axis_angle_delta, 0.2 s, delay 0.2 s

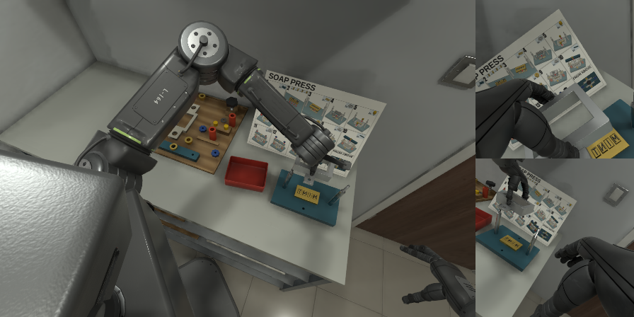R 543 -189 250, -10 26 -96, 72 68 12, 81, tips 13 -10 103, 18 89 104, 3 90 105, -11 90 102, -24 88 86. L 575 133 212, 10 -14 -98, -79 -61 0, 68, tips 13 0 105, 19 -81 106, 4 -81 105, -9 -36 47, -18 -35 43. Base. Camera 187 -57 753, 29 47 -83, 88 -47 4

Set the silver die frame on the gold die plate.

right position: 0.0 0.0 0.0; thumb: 0.0 0.0 0.0
left position: 0.6 -1.8 -3.1; rotation: 0.05 0.11 0.99 1.2; gripper: 5.3; thumb: 0.0 -3.4 -0.3; index: 0.0 1.8 0.1; middle: 0.1 1.7 -0.1; ring: 0.0 0.0 0.0; little: 0.0 0.0 0.0
base: 0.0 0.0 0.0
